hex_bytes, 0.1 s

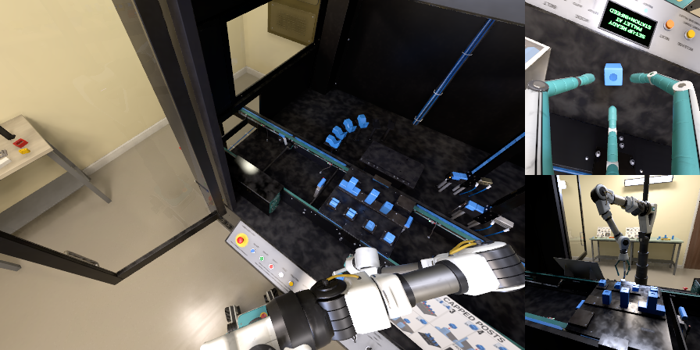R 395 1168 216, 0 100 0, -65 0 76, 67, tips 0 -40 200, 35 20 199, -35 20 200. Base. Camera 1276, 0 82 57, 100 1 0

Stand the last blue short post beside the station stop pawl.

80D7FB83C8028017F49D7800800800800800800800800800800800800
